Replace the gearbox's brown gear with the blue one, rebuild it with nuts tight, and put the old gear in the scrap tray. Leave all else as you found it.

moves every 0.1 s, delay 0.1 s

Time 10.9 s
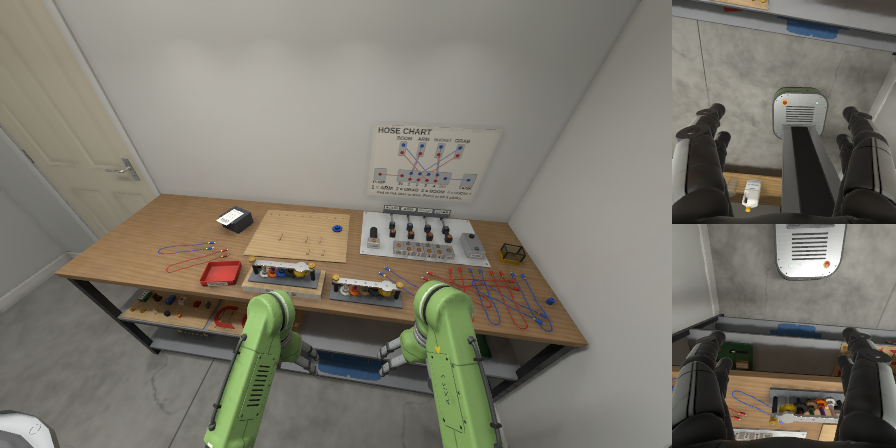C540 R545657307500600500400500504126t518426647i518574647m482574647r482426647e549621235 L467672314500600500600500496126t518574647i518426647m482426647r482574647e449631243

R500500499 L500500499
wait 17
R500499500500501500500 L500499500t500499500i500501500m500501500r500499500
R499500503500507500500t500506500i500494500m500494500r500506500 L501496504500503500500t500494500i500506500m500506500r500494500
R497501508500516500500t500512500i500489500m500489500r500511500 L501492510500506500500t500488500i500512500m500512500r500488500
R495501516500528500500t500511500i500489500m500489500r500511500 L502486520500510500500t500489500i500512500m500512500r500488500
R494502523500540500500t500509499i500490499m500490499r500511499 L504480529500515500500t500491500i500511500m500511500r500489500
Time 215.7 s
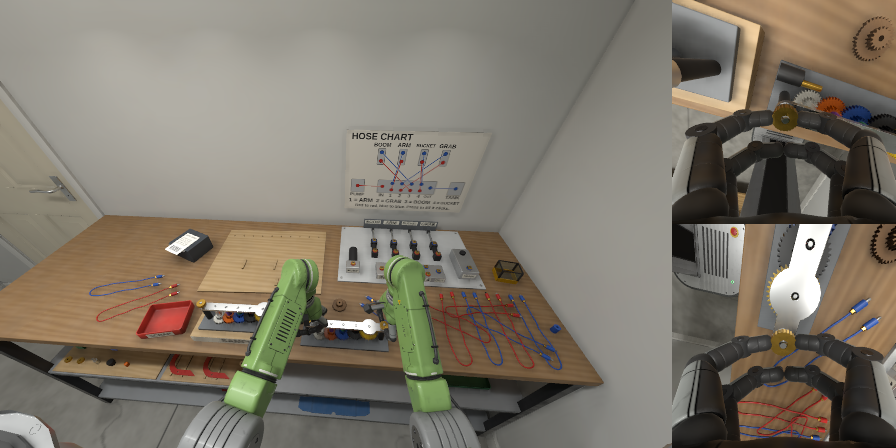C540 R540676341500600500479500598019t518482631i518517631m482507627r482492627e546641269 L478676340500600500598500521019t518518631i518483631m482492627r482508627e456621266

R500499498500504500500t500501499i500498499m500501500r500499500 L499499499500504500500t500499499i500502499r500500499
R500499498500507500500t500499500i500501500 L498499499500507500500t500501500i500500499
Rt500499500 L499500499500505500500t500501500i500499500m500499500r500501500
Rt500498500i500501500m500502500r500498500 L500500499t500502500i500498500m500498500r500502500
Rt500498500i500502500m500503500r500497500 Lt500502500i500498500m500497500r500503500
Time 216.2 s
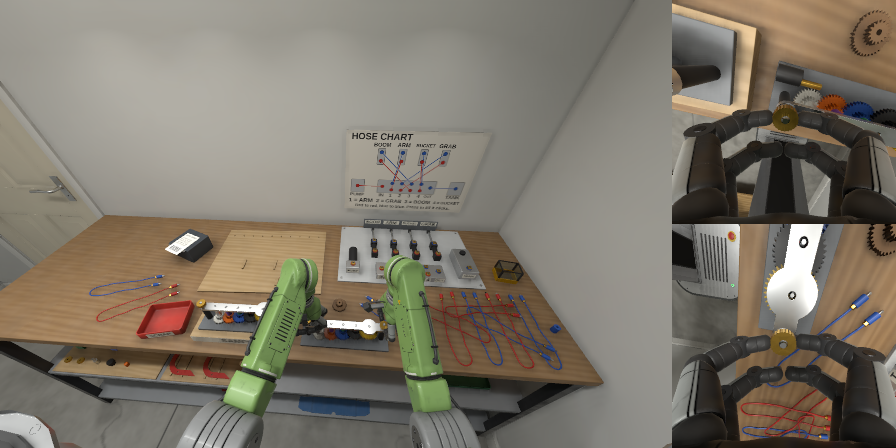C540 R540676341500600500486500599022t518481631i518519631m482508627r482491627e546641269 L477676340500600500599500515022t518520631i518482631m482491628r482509627e456621266

Rt500496500i500504500m500507501r500493501 Lt500504500i500495500m500493501r500507501
Rt500498500m500509502r500492502 Lt500502499m500491501r500509502
Rt500503500i500499500m500506503r500495503 Lt500497499i500501499m500494502r500506503
Rt500509500i500494500m500498503r500502503 Lt501490500i500505500m500502502r500498503
Rt500509500i500494500m500497502r500503502 Lm500503502r500497502
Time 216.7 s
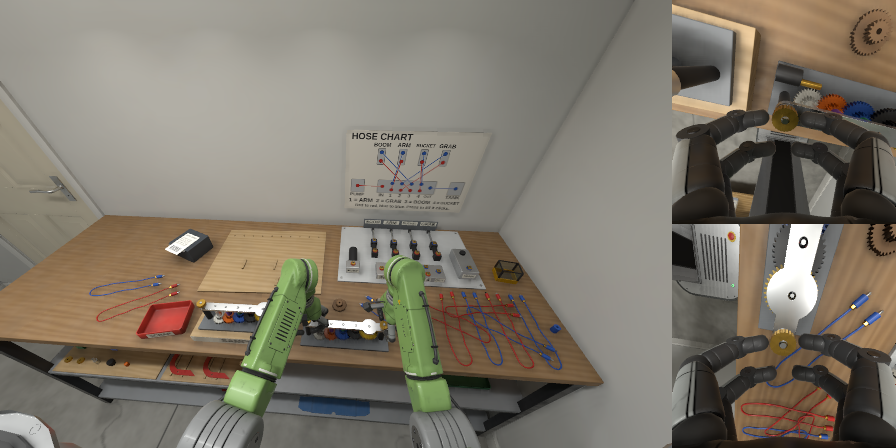C540 R540676341500600500486500599028t518478631i518522631m482517629r482483629e546641269 L477676340500600500599500515029t518522630i518477631m482483629r482517629e456621266

Rt500502500i500494500m500496501r500504501 Lt500498500i500505500m500504501r500496501
Ri500499499m500495500r500505500 Li500500499m500505500r500495500
R500500500t500506496i500489494m500491495r500509495 Lt500496496i500507496m500505497r500495497
Rt500513492i500480488m500484489r500516489 Lt500489494i500515492m500513492r500487492
Rt500518489i500475484m500481485r500519485 Lt500483490i500523486m500518486r500481486
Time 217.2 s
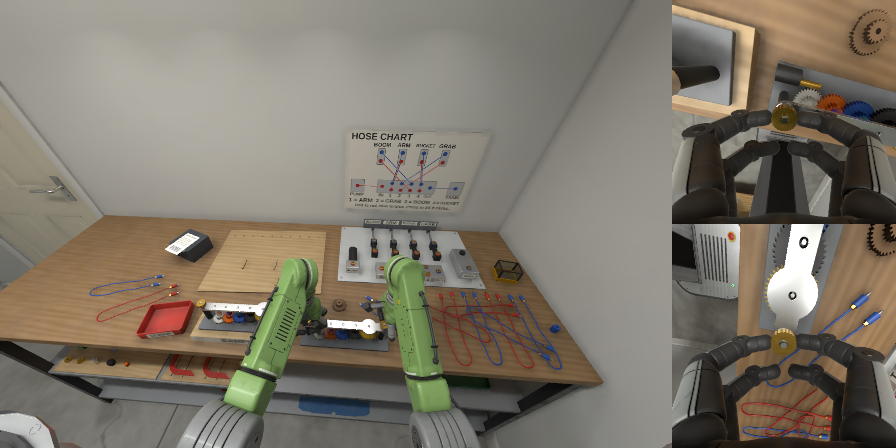C540 R540676341500600500485500599020t518482631i518518631m482510630r482490630e546641269 L477676340500600500599500515021t518518631i518481630m482489630r482511630e456621266

Ri500477485m500486490r500514490 Lt500483490i500523486m500516488
Rt500518489i500476485m500484490r500516490 Lt500482490i500524486m500515491r500485491
R500499498500507500500 L498499499500507500500
R500499497500517500500 L497499499500517500500
R500499496500522500500 L496499499500522500500r500485490
